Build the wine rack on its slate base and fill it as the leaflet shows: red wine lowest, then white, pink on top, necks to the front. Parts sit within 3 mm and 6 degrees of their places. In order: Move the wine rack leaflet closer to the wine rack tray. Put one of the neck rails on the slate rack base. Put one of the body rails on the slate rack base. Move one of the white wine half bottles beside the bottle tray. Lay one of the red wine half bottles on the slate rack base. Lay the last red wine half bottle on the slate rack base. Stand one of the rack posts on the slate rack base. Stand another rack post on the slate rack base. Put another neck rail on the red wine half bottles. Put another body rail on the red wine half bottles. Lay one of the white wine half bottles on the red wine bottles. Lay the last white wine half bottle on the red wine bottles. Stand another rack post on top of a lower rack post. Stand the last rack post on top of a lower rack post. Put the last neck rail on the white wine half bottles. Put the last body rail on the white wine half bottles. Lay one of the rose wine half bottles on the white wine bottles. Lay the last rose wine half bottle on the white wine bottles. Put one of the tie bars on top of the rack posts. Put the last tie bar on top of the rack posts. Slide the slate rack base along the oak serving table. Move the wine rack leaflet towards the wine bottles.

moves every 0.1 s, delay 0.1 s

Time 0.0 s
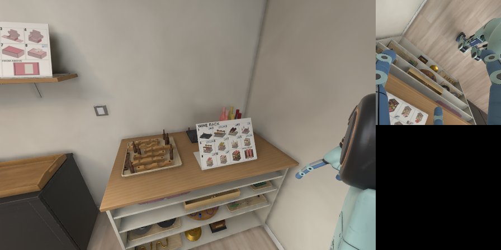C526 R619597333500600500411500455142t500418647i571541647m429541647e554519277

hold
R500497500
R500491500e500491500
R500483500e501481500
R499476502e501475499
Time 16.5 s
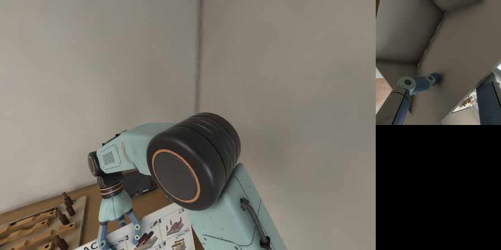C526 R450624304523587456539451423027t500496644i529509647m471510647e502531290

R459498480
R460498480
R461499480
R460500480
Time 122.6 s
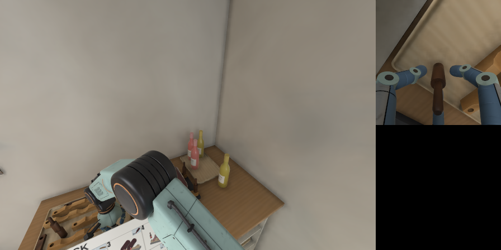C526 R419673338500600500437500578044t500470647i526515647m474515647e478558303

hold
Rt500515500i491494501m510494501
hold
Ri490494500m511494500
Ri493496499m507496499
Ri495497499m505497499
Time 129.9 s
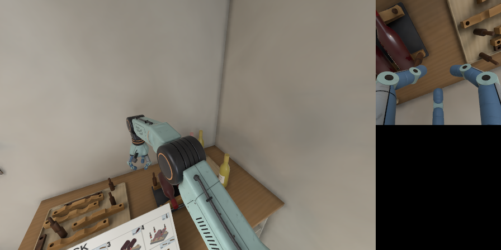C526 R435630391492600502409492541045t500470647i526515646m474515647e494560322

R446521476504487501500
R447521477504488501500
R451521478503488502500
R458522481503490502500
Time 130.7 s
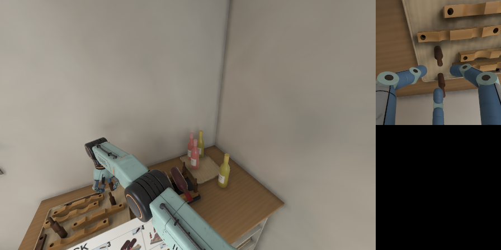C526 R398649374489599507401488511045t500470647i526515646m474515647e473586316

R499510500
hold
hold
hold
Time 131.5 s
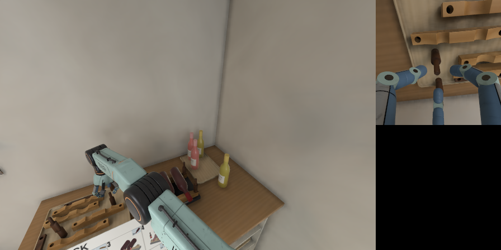C526 R396656374488599508401487510045t500470647i526515646m474515647e472588316

R501529499
R500526500
R500522500
R500517500
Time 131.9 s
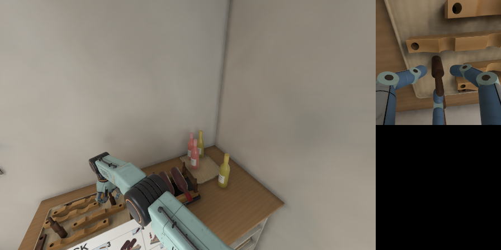C526 R397666374488599507401487510045t500470647i526515646m474515647e472591317

R500512500
R500506500
R500503500
hold
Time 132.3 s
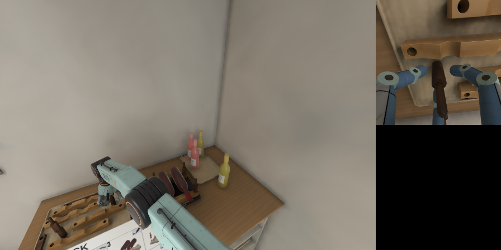C526 R397673374488599508401487510045t500470647i526515646m474515647e471593317

hold
hold
Rt500515500i491495501m510495501
hold
Ri490495500m510494500
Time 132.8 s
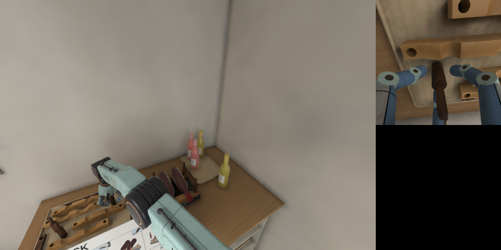C526 R397674374488599508401487510041t500472647i525514647m475514647e471593317

Ri492496499m507496499
hold
Ri492496498m507496498
Rt500502499i489494497m510495497
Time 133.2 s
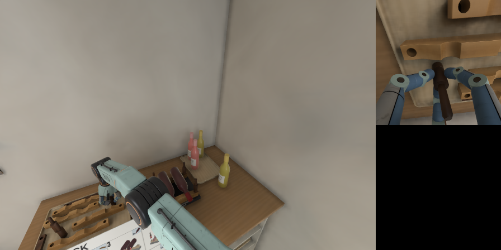C526 R397673374488599508401487510021t500484647i517510648m483509648e471593317

Rt500503498i487493496m513494495
Rt500504498i485493495m515494494
Rt500506497i483493493m517494492
Rt500508497i482494491m519495491
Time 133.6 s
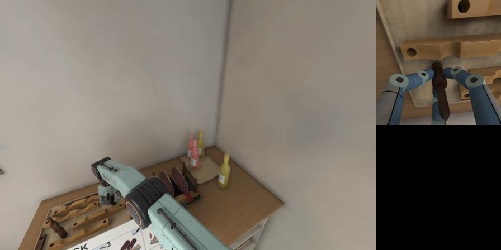C526 R396673374488599508401487510019t500483647i516507648m484507648e471593317

hold
hold
hold
Rt500502500i497500498m503500499
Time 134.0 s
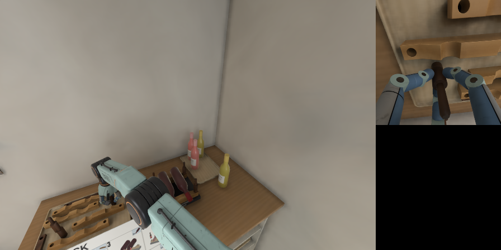C526 R397673374488599508401487510018t500483647i516507648m485508648e471593317

R499501501t500503499i495501496m505500497
Rt500504498i494502496m507500496
R500501500t500505498i491501495m509499495
Rt500505497i488498494m512497493
Ri485495494m514494493
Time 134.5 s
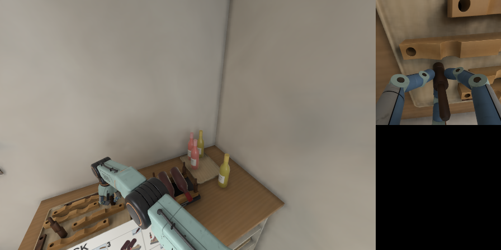C526 R396674374488599508401487510020t500485647i517510647m484510647e471594317

Ri486494496m513493495
Rt500503499i488494498
Ri489493498m512493497
Rt500503500i487492496m513494497
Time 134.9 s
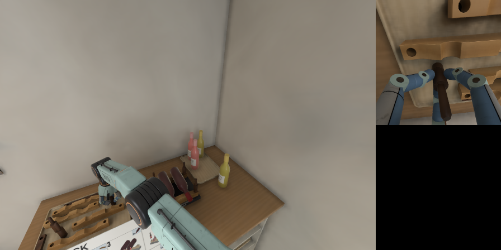C526 R396674374488599508401487510019t500485646i516510647m484509647e471594317

Rt500505499i485491493m515494495
R500501500500500499500i485492492m517495493
hold
hold
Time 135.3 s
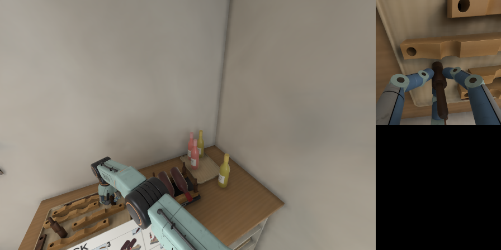C526 R396673374488599508401487510019t500483648i516507649m484507649e471594317

hold
hold
R500495500
R500488500
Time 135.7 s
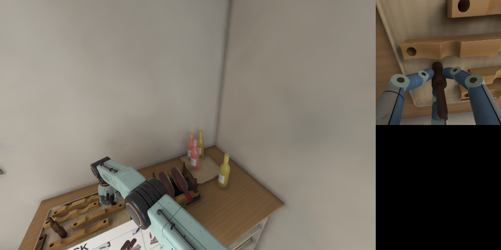C526 R396673374488599508401488510019t500483648i516507648m484507649e471595317

R502479500
R505474500
R512472499
R520475497
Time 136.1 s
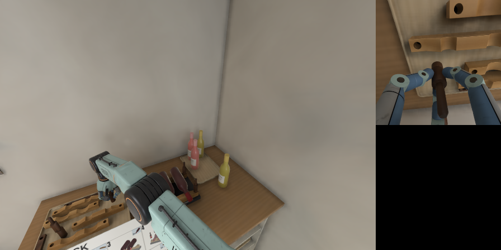C526 R398664374488599508401488510019t500483648i516507648m485507649e472589316

R528476496500501499500
R535478496500502499500
R540480495499502499500
R545481494499502499500
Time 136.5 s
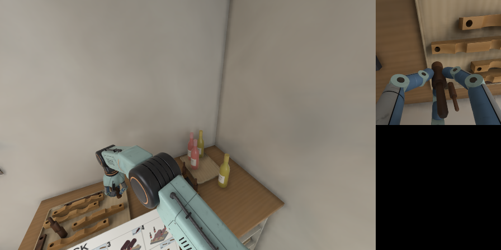C526 R411654372489599508401488511019t500483648i516507648m485507649e480568314

R551483493499503499500
R556484492499504498500
R558488493499504498500
R560491493499505498500
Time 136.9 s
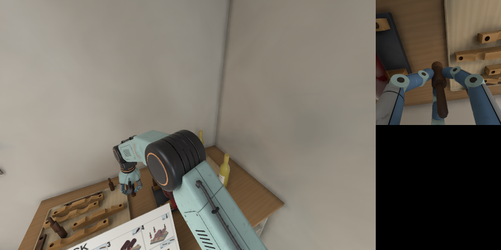C526 R433647369490599508402489516019t500483648i516507648m485508649e493549310

R559497492499506498500
R557502492499506498500
R549509494499506499500
R539516495499506499500
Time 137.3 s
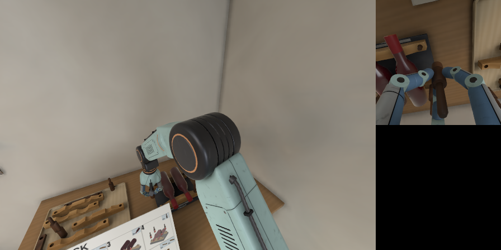C526 R459647366492599508403490524019t500483648i516506648m485508649e507536306

R524521497499504499500
R512521499
R504516499500501500500
R500511499
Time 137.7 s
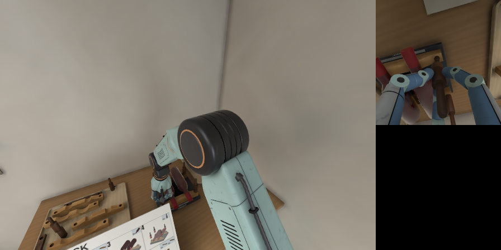C526 R468655365493599507405491529019t500483648i516506648m485508649e511535307

hold
R500501500
hold
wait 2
R500502500500500501500
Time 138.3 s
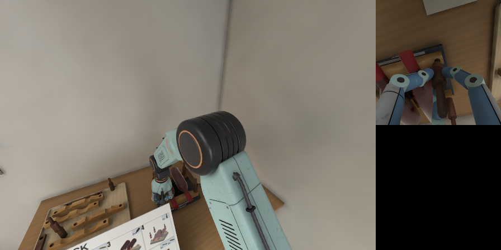C526 R468657364493599508405491530019t500483648i516506648m485508649e510536308

R500504499499500502500
R500505499
R499506500
R500506500
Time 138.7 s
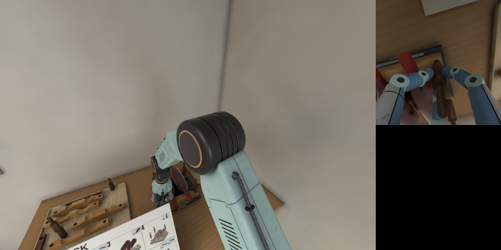C526 R468659364491599507405489530019t500483648i516506648m485508649e510536308

R500506499
R500506499
R500506500
R500505500
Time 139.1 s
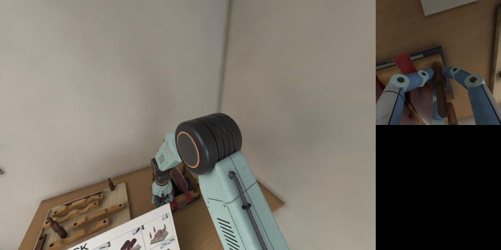C526 R468661364491599507405489530019t500483648i516506648m485508649e509538309

R500504500
R500503500
Rt500503499i497502498m502500498
Rt500504497i495503496m503501496
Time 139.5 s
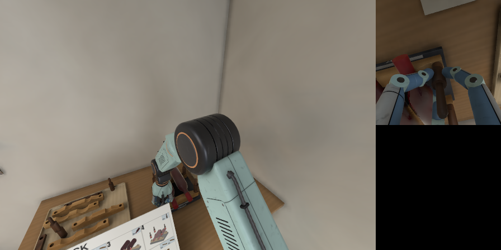C526 R468662364491599507405489530019t500483648i516506648m485508649e509538310

Rt500506496i494505497m502502497
Rt500507495i491504495m505500496
Rt500504498i494500498m505499498
Rt500499501i500498500m502498500
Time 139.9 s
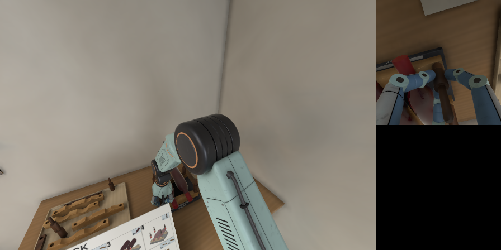C526 R468663364491599507405489530020t500486645i515512646m482511647e509539310

R499500500t500496502i503498501m500499501
Rt500494502i504499501m498501501
Rt500491501i506501500m495503500
Rt500483500i513507500m487507499
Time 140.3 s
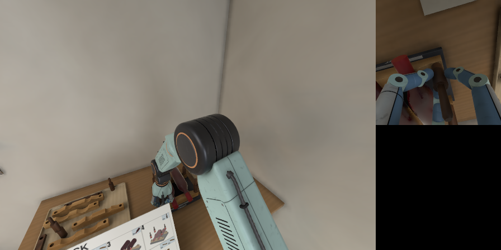C526 R467663364491599507405489530023t500482647i517510647m482510648e509539310

Rt500487499i510506499m490506499
Rm493504499
hold
hold
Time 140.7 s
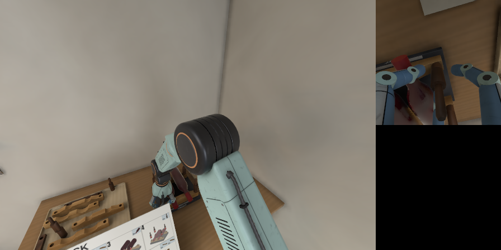C526 R467663364491599507405489530050t500467646i529516647m471516647e509539310

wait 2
R500498500
R500493500
R500485500
R500476502501499499500
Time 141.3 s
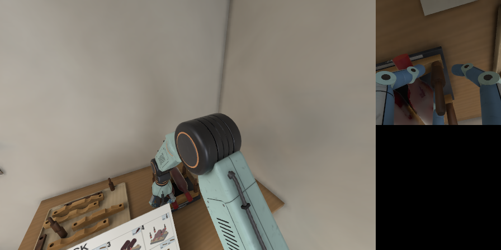C526 R468661364491599507405489530051t500467646i529516646m471517647e509538310

R499467504501496499500
R496461507501492499500
R494458509502488499500
R489464506502484500500
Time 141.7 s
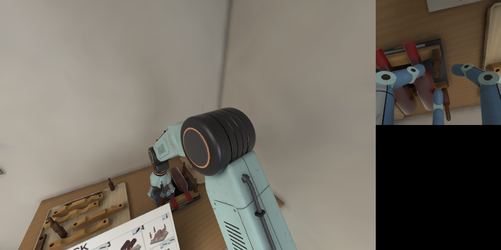C526 R466646366492599508403490521051t500467646i529516646m471517647e513533305

R483471502502479500500
R476484496501474500500
R469493492500470499500
R465499491499468499500
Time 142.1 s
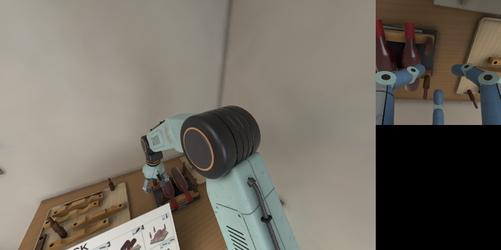C526 R460636367489599508401490492051t500467646i529517646m471517647e513531302

R464502491500467500500
R465503492501467500500
R466503493501468500500
R464504495501467501500
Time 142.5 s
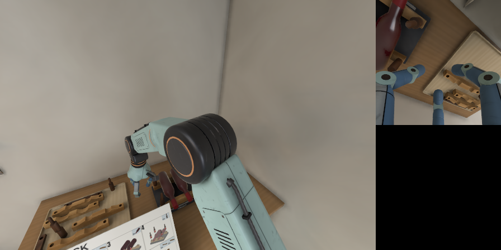C526 R445636363489599502416492446051t500467646i529517646m471517647e505536304

R464505496501467502500
R465505496502467502500
R465506496502467502500
R465508496502467502500
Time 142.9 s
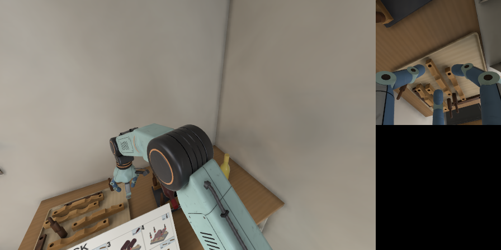C526 R429638360487599498452492413051t500467646i529517646m471517647e496543307

R466510497503467503500
R466510497503468503500
R466511497503468503500
R465515496502469503500
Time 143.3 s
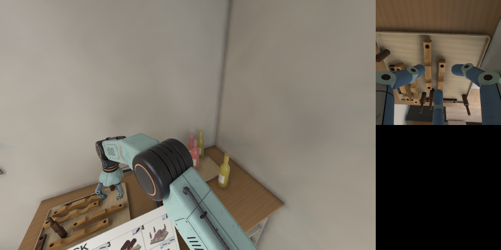C526 R414641359486599495500495400051t500467646i529517646m471517647e487554309

R465518497502472504500
R468521497502479503500
R473523497502486502500
R482524498501493502500
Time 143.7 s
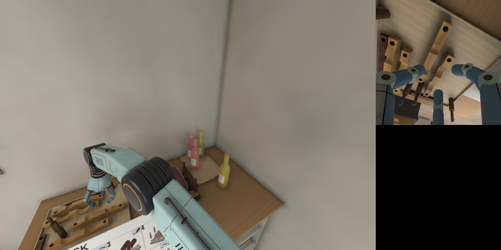C526 R398650357486599492543499410051t500467646i529517646m471517647e477570311

R489521499
R495515500500499501500
R499509501
R500503501
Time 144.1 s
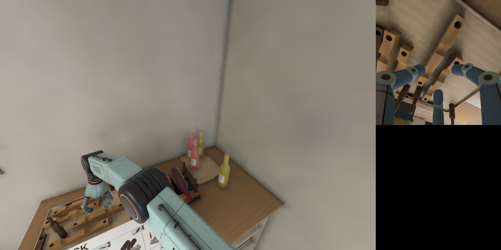C526 R393658356485598491547499412051t500467646i529517646m471517647e473579312

hold
R500500500
hold
R500501500
R500505500
R501511500
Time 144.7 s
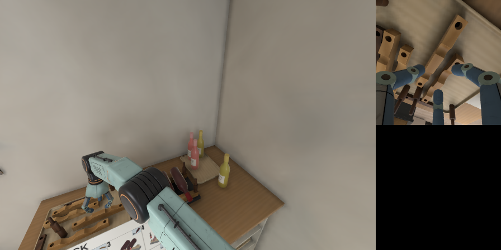C526 R393659357484598491547500412051t500467646i529517646m471517647e472579313

R501519501501501500500
R501524501
R501527501
R501524501
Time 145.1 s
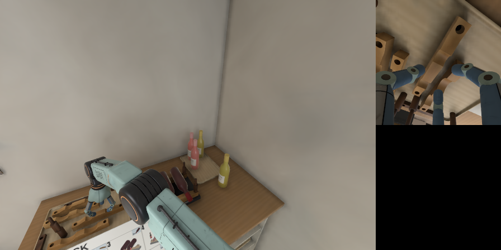C526 R394668357484598492546500411051t500467646i529517646m471517647e472582313

R500519501
R500515500
R500510500
R500505500
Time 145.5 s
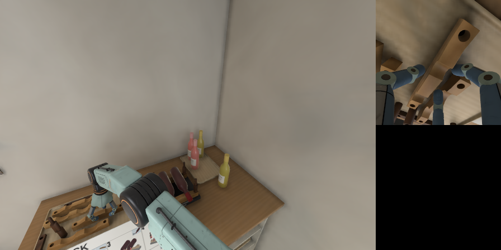C526 R394676357484598492546500411051t500467646i529517646m471517647e471586314

R500502500
hold
hold
Rt500503500i497499500m503499500
Rt500510504i489494500m511494500
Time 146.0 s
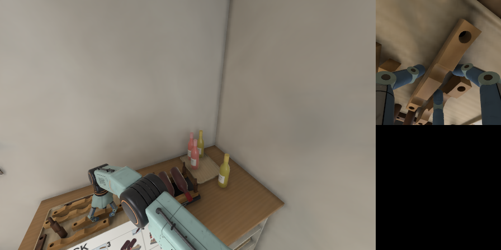C526 R394677357484598492546500411051t500467646i529517646m471517647e471587314

Rt500519498
Rt500521496
Rt500526489i496497500
Rt500526488i494493499m506494499
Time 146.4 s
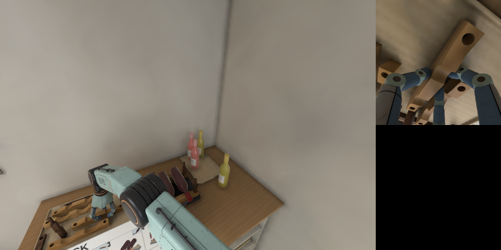C526 R394677357484598492546501411032t500479647i521515647m479515648e471587314

Rt500526487i492488497m508488497
Rt500526486i490480494m510480494
Rt500526486i489477492m510477492
Ri489477491m511477491
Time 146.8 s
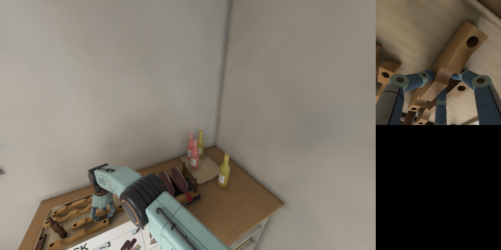C526 R394676357484598492546501411031t500484646i520518649m480518649e471587314

Rt500526485i489477491m511477491
hold
R500500499
R500495499
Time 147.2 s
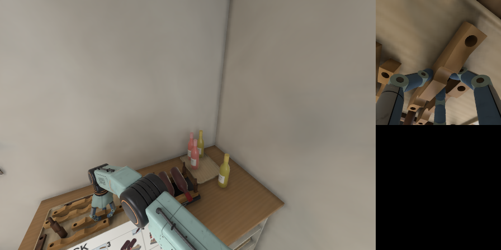C526 R394676357484598492546501411030t500482647i519516648m480516648e471587314

R500487500
R502476501500501499500
R507469502499505499500
R517464503499514498500
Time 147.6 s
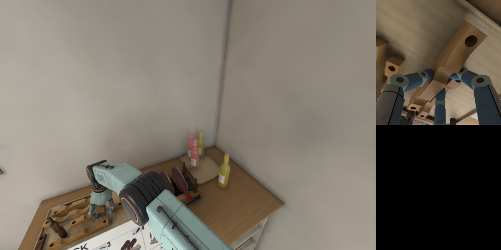C526 R395669357485599493545500411030t500482647i519516648m480516648e472584313

R526461504498523496500
R529464505497529495500
R528470506497533494500
R527475505498534494500
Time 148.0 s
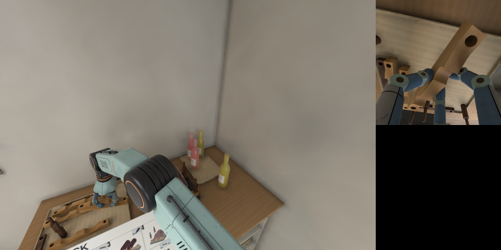C526 R405654359488599494510496401029t500482647i519516648m480516648e478568312

R525478504498533494500
R526478505498534495500
R527480505499533495500
R528480505500534495500
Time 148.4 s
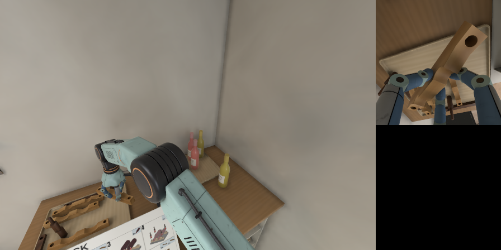C526 R417644361493600497460494408029t500482647i519516648m480516648e485558311

R528481504500534495500
R528483504500533496500
R529485505501533496500
R529486505501533496500
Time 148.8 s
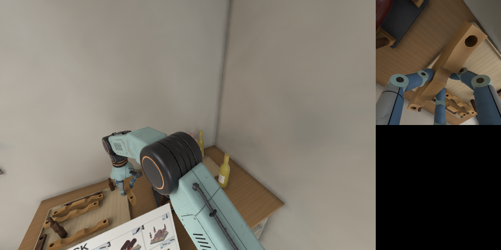C526 R429637363498600499420498439029t500482647i519516648m480516648e491549309

R530486505502533496500
R529487505502533497500
R529488505503533497500
R531490506503534497500
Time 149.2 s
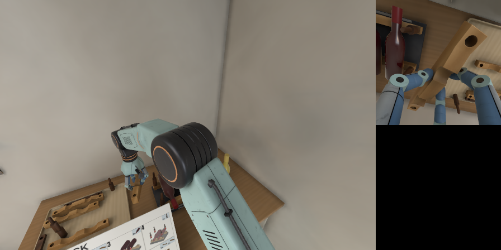C526 R441632365503600501402503479029t500482647i519516648m480516648e498542307

R530491506503533498500
R530492506504533498500
R530493505504534497500
R531495505505533498500
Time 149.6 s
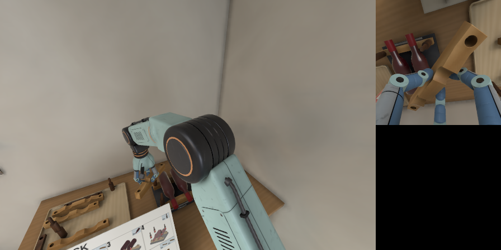C526 R454628368507600504405506529029t500482647i519516648m481516648e505537305

R532498505505533498500
R536500506506533498500
R538503506506530499500
R539509507505525499500
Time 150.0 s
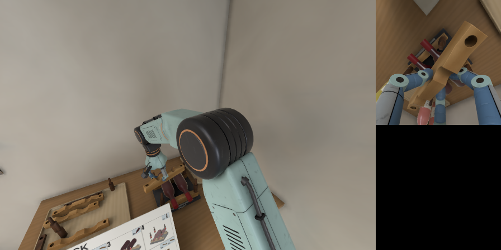C526 R471627371513599507435503576029t500482647i519516648m481516648e511533303

R536515507503518499500
R524520505501509500500
R512521502501503500500
R505516501
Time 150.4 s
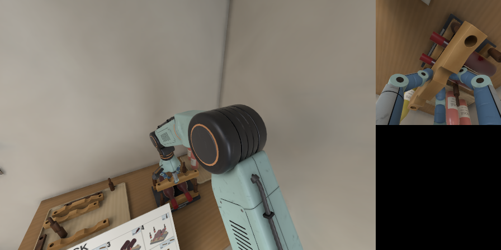C526 R484634373514599508453500588029t500482647i519516648m481516648e516531304

R501510500
R500505499
hold
hold
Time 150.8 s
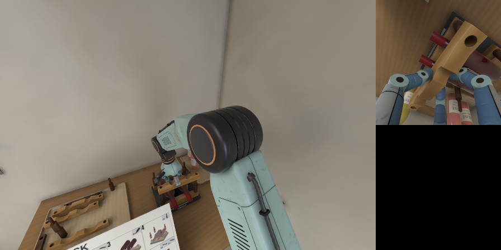C526 R485638373515599508453500589029t500482647i519516648m481516648e516532305

hold
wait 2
R499501500502500500500
R499502499503499500500
R499502498504499501500
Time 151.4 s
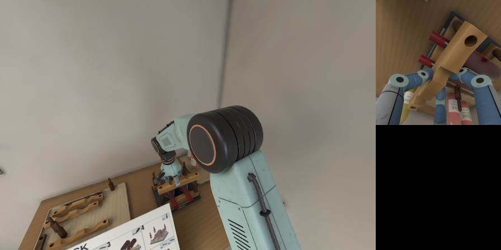C526 R484639373515598510453498588029t500482647i519516648m481516648e515532305

R499502499505499501500
R500503499
R500505500
R500506501
